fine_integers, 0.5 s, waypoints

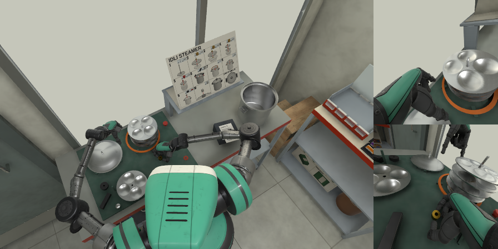R 445 -71 5, -17 30 -94, 86 50 1, 15, tips 17 25 106, 18 66 108, 6 44 74, -10 40 67, -22 39 59. L 638 63 125, -10 -24 -96, -90 44 -1, 59, tips 15 5 125, 15 -93 127, 6 -43 72, -10 -41 64, -22 -39 58. Base. Camera -116 91 1252, 46 -28 -84, -52 -86 0
44527,-7129,504,-14107,-24568,-2531,1507,1749,2489,10607,1773,6640,10765,606,4353,7423,-994,4015,6659,-2172,3906,5941,63802,6281,12480,15439,-24732,2224,5880,1454,549,12452,1515,-9317,12716,618,-4344,7212,-956,-4051,6409,-2153,-3893,5838,0,0,0

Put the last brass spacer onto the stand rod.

44547,-7130,267,-14106,-24566,-2529,513,1766,3108,10589,1878,5747,10777,654,4350,7390,-996,4019,6675,-2107,3915,5908,63866,6307,12449,15437,-24726,2223,5888,1473,476,12437,1506,-9738,12631,617,-4345,7203,-958,-4055,6391,-2135,-3895,5835,6,3,1
